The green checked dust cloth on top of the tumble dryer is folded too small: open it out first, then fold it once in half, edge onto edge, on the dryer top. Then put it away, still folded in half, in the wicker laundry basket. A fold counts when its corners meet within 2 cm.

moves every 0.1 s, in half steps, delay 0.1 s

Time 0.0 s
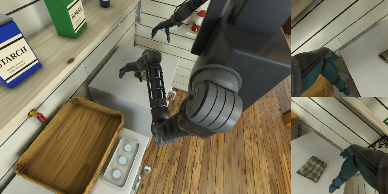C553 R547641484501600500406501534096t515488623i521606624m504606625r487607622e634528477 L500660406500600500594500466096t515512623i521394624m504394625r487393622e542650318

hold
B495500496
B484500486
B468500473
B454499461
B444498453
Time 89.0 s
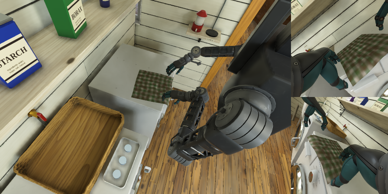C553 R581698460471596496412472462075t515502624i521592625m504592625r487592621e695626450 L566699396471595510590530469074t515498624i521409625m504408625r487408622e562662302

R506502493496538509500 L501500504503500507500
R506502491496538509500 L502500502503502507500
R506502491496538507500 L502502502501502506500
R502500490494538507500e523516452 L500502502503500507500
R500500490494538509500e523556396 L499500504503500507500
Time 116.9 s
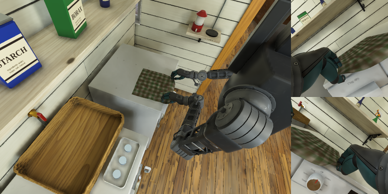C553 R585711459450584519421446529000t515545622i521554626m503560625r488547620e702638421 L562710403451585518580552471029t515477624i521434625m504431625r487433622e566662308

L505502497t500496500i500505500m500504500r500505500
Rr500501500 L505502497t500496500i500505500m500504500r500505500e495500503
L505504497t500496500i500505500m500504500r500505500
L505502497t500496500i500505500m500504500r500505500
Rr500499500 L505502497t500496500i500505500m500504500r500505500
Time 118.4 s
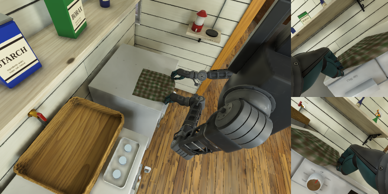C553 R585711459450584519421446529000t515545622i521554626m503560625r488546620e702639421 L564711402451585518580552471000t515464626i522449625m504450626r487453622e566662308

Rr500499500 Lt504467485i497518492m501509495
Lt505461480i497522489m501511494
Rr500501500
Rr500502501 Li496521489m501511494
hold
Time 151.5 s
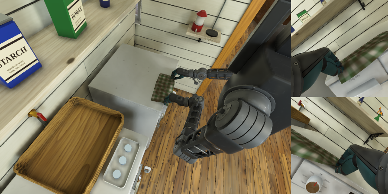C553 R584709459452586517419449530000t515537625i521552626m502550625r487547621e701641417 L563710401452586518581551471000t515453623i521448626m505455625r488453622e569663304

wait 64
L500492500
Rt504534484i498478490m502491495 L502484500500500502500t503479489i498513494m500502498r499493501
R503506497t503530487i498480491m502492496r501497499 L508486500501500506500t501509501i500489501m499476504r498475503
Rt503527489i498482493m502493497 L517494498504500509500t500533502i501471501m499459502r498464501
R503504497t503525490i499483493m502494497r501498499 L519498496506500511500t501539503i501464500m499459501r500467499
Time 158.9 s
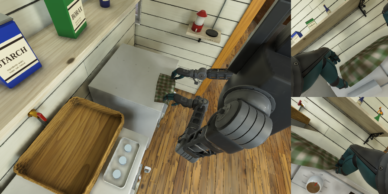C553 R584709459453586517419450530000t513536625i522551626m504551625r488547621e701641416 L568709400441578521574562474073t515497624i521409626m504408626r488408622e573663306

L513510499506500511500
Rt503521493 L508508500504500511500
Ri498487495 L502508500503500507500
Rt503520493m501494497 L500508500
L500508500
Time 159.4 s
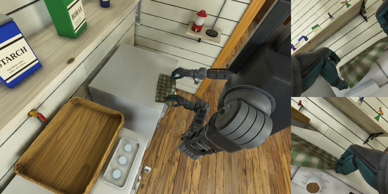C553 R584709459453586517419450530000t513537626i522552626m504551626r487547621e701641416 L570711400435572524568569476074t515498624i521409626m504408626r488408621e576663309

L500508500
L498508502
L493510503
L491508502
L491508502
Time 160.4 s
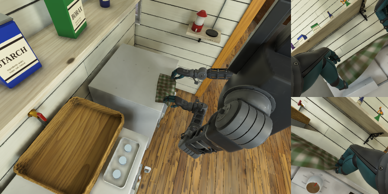C553 R584709459453586517419450530000t513536626i522551626m504551626r487547621e701641416 L567715401435572524568569476074t515498624i521409626m504408626r488408621e575663310

L482508506
L480502508e486496507
L478500507e482496506
L476498507
L480500508
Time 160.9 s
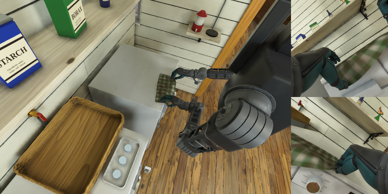C553 R584709459453586517419450530000t513536626i522551626m504551626r487547621e701641416 L562716403435572524568569476075t515498624i521409626m504408626r488408621e572662311

hold
hold
hold
hold
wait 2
L504502499497500495500
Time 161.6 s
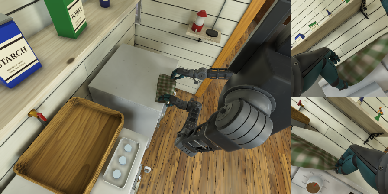C553 R584709459453586517419450530000t513536626i522551626m504551626r487547621e701641416 L560716403435572524568569476075t515498624i521409626m504408626r488408621e571662312

L509504496496500491500
L511506494496500489500
L511504494496502491500
L509502496
L504500499498500498500
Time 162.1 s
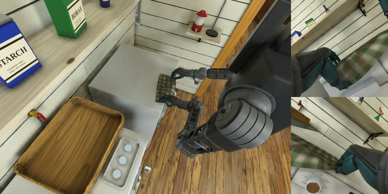C553 R584709459453586517419450530000t513536626i522551626m504551626r487547621e701641416 L562717402441577522573563473075t515498624i521409626m504408626r488408621e572662310

hold
hold
hold
L500504500
L500506500
L500506500
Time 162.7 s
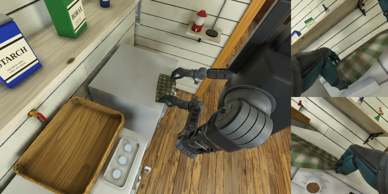C553 R584709459453586517419450530000t513536626i522551626m504551626r487547621e701641416 L563717402441578521573563473075t515498624i521409626m504408626r488408621e572662310

L500506500
L500506500
L500506500m500501500
hold
hold
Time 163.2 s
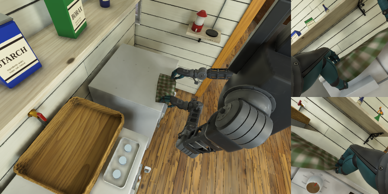C553 R584709459453586517419450530000t513536626i522551626m504551626r487547621e701641416 L563718402440577521573563473076t515498624i521407625m504407625r488408621e572662310

Li499502500m500502500
hold
L498506500
Lm501503499
Li500503501m501503500
Lm501504500
Lt500506500i500497501m500498500r500494500
L502508498499500496500t500514499i500488499m500487500r500489500
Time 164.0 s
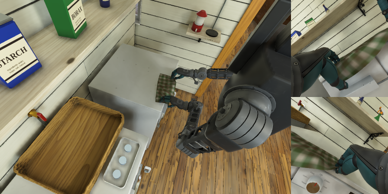C553 R584709459453586517419450530000t513536626i522551626m504551626r487547621e701641416 L563718403440577522572564473078t515499624i521406626m504406625r488406622e572662310

L505512497i500487498m500485500
L507508497499500496500i500490497m500487500r500493500
L507504497499500496500i500497499m500495500r500495500
L507502497499500496500m500501500
L507504497499500496500i500501501m500503500
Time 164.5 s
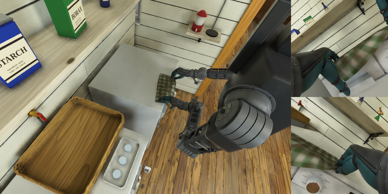C553 R584709459453586517419450530000t513536626i522551626m504551626r487547621e701641416 L564720402443579521575561473096t515512623i521393623m504391625r487393622e573662310

L507504497m500503500
L507504497498500498500i500502501
L505504497497500497500m500504501
L502502498497500495500i500503501m500505501
L498502500i500504501m500506501
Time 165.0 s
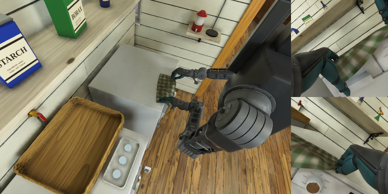C553 R584709459453586517419450530000t513536626i522551626m504551626r487547621e701640416 L565720402445581520576559472096t515512623i521392623m504390625r487393622e574662309

L494504501499500496500i500504502
L489504504497500493500i500505502m500506501
L483502504496500491500m500506501
L478502506496500491500m500506502
L476502505496500491500i501505502m500506502
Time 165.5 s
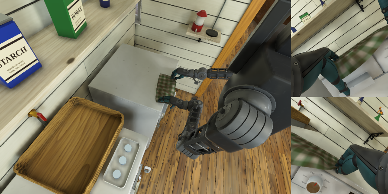C553 R584709459453586517419450530000t513536626i522551626m504551626r487547621e701640416 L563719403448583519578556472096t515512623i521393624m504393625r487393622e572662309

L476504505496500491500
L476504505496500489500m500506501
L476504505496500489500
L476504505494500489500
L476506505494500490500
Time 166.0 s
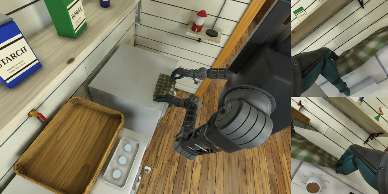C553 R584709459453586517419450530000t513536626i522551626m504551626r487547621e701641416 L558718405453587518581550470096t515512623i521394624m504394625r487393622e569662308

L479506504496500491500
L484508500496500491500
L485508501
hold
L494510499497498495500m499504501
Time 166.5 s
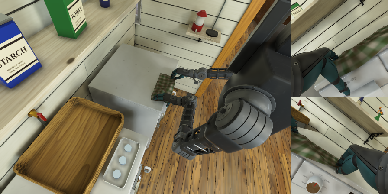C553 R584709459453586517419450530000t513536626i522551626m504551626r487547621e701641416 L555718406456588517583547470096t515512623i521395624m504394625r487393622e567662308

hold
hold
Lm499504502
L499506496t500491501i500513501m500514500r500512500
L501498494i500512501m500512500
L505492495498500500500t500492501i500509501m500499500r500511500
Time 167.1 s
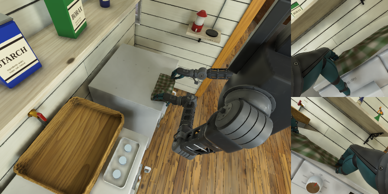C553 R584709459453586517419450530000t513536626i522551626m504551626r487547621e701641416 L555717406456588516583547470094t515507624i521398625m504398625r487400622e567662307

L511492496499500504500t500494500i500498500
L512488501502500509500t500497501i500503501m500502500r500504500
L509486504506500511500t500492501i500507501m500508500
L509484504505500513500t500488501i500511501m500510500e501498513
L510486502505498513500t500499500i500503500m500503500r500499500e501498515
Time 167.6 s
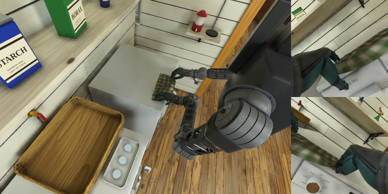C553 R584709459453586517419450530000t513536626i522551626m504551626r487547621e701641416 L557714406450585518580553471077t515497625i521407626m504403625r488408622e568662309

L510486502505500513500t500505499i500497499r500501500
L508486502505500513500t500500499i500500499m500502500r500503500
L506488501504500511500t500502500i500500499m500503500r500499500
Lt500496500i500503500m500502500r500503500
Lt500503500i500499500m500502500r500498500
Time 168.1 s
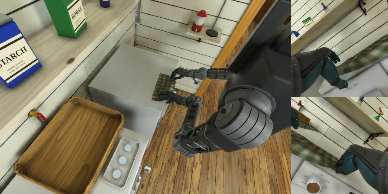C553 R584709459453586517419450530000t513536626i522551626m504551626r487547621e701641416 L559711406441578521574562473073t515496625i521409625m504407625r488409622e569662311

hold
hold
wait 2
L505498497501500504500t500499500i500503500m500502500r500502500
L510496494503500507500t500497500i500506500m500505500r500505500
L513496495i500506500
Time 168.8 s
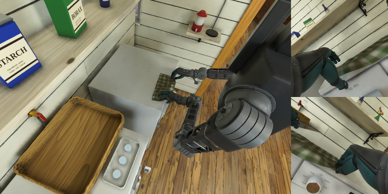C553 R584709459453586517419450530000t513536626i522551626m504551626r487547621e701641416 L559710406440577521572564473073t515498625i521410625m504409625r488409622e569662311

L511498494t500497500i500506500m500505500r500505500
L509498496t500497500i500506500m499505500r500505500
L509498496t500497500i500506500m499505500r500505500
L509496496t500497500i500505500m500505500r500505500
L511496496t500497500i500505500m500505500r500505500
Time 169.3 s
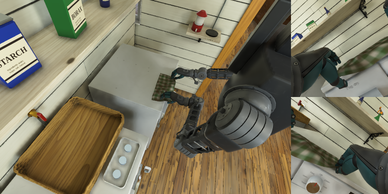C553 R584709459453586517419450530000t513536626i522551626m504551626r487547621e701641416 L562709405439576522572565474059t515493625i521420625m504417626r488417622e570662310

L511498496t500496500i500505500m500505500r500505500
L511498496t500496500i500505500m500505500r500505500
L509498498t500496500i500505500m500506500r500505500
L505498497t500496500i500504500m500505500r500505500
L504500499t500496500i500504500m500506500r500505500
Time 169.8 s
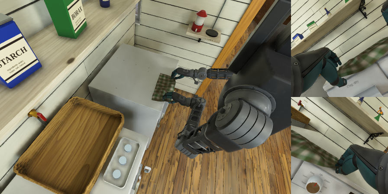C553 R584709459453586517419450530000t513536626i522551626m504551626r487547621e701641416 L564709404439576522572565474046t515488625i521427625m504426626r488425622e572662310

L504500499t500495500i500504500m500506500r500505500
L504500499t500495500i500504500m500506500r500505500
L505500497t500494500i500504500m500506500r500505500
L505500497t500494500i500504500m500506500r500505500
L504500499t500494500i500504500m500506500r500505500
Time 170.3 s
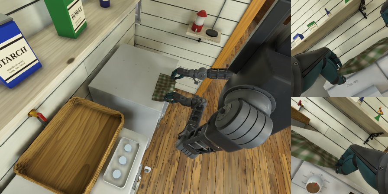C553 R584709459453586517419450530000t513536626i522551626m504551626r487547621e701641416 L565709403439576522572565474031t515481625i521434625m504435626r488433622e572662309

L504500499t500494499i500504500m500506499r500505500
L504500499t500494499i500504500m500506499r500505500
L507498497t500494500i500504500m500505500r500505500
Li500505500m500504500r500505500
L504502499t500496500i500505500m500505500r500505500
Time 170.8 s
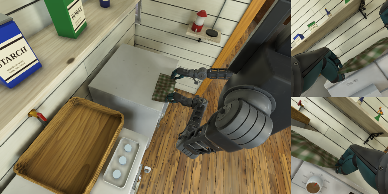C553 R584709459453586517419450530000t513536626i522551626m504551626r487547621e701641416 L567708403439576522572565474015t515472624i521440625m504444625r488441622e573662309

L504504499t500495500i500505500m500505500r500505500
L505504497t500495500i500505500m500505500r500505500
L504502499t500495500i500505500m500505500r500506500
Lt499495500i500505500m500505500r500506500
Lt499494500i500506499r500505500
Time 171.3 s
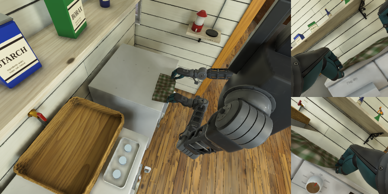C553 R584709459453586517419450530000t513536626i522551626m504551626r487547621e701641416 L567709403439576522572565474002t515466625i521447626m504450626r488449622e574662309

Lt500493499i500506498
Lt500495499i500504499
Lt500490497i499506498m501505498
Lt501485495i499509497m501506497
Lt501481494i498511496m501507496
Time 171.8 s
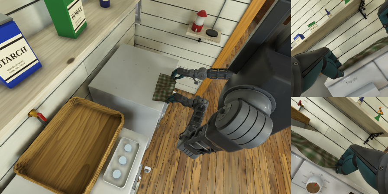C553 R584709459453586517419450530000t513536626i522551626m504551626r487547621e701641416 L568709403439576522572565474001t515465625i521449626m504451627r488453622e574662309

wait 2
Li500511496
R500494500 L498494500500500498500i500511496
R500480500 L494482501497500493500
R498468502 L487470501496500489500
R493460503502500498500 L483464502497502487500
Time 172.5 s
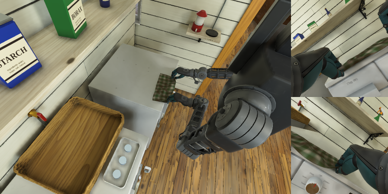C553 R584706459453587517419450530000t513536626i522551626m504551626r487547621e702640415 L567707403442578521574562473000t515465625i522449626m504451627r488453622e572663308

R487452501 L477458503495502487500
R477444501499500496500 L465450503495500487500e468498489
R467436501497500493500 L454442504495498487500e463496492
R458430503497500493500 L446436505495500487500
R457428501497500493500e463534482 L446434503493500484500
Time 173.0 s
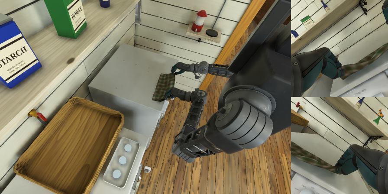C553 R578693459456588517417453530000t513536626i522551626m504551626r487547621e699644410 L559694404452586518581551471000t515465625i522449626m504451627r488453622e564662304

R458428497497500493500e455536488 L447434501493500484500
R454428494498500491500e448536495 L445434498495500487500
R449430489497500493500e442538502 L443434490496500491500
R445430482497498493500e435538506 L440434483497498493500
R444432477497498493500e428538511 L442436477497498495500
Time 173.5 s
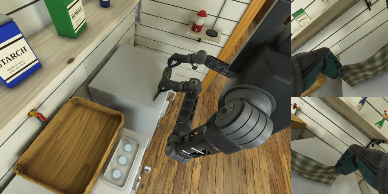C553 R567675458462591514414459532000t513536626i522551626m504551626r487547621e685653409 L545677403462591514586540468000t515465625i522450626m504451627r488453622e556660302

R442430475e420534517 L440434475497500495500
R442432477499500496500e417530523 L440434475497500495500
R442432475497500493500 L440434475497500493500
R442430477497500493500 L442434477
R451444481 L453446482499500496500
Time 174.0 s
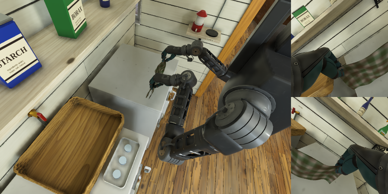C553 R552657452467593513412464532000t513536626i521551626m504551626r487547621e663661415 L530660396467594512588535468000t515465625i522450626m504451627r488453622e548657300

R473470490 L474472488
L495492497e490494500
hold
hold
hold
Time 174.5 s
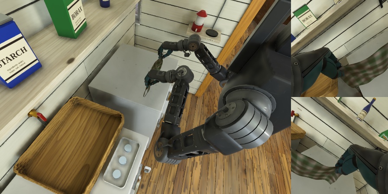C553 R547652450468594512412465532000t513536626i521551626m504551626r487547621e658661416 L526655394468594512588534468000t515465625i522450626m504451627r488453622e545656299

hold
L500500500
hold
hold
R500500500500500498500
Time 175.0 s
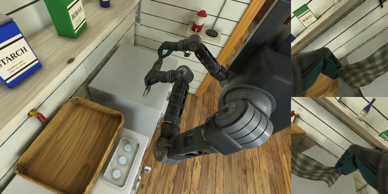C553 R547652450467594512412465532000t513536626i521551626m504551626r487547621e658661416 L526655394468594512588534468000t515465625i522450626m504451627r488453622e545656299

hold
hold
hold
hold
hold
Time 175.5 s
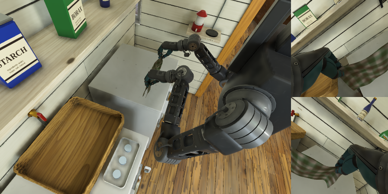C553 R547652450468594512412466532000t513536626i521551626m504551626r487547621e658661417 L526655394468594512588534468000t515465625i522450626m504451627r488453622e545656299

hold
hold
hold
hold
hold
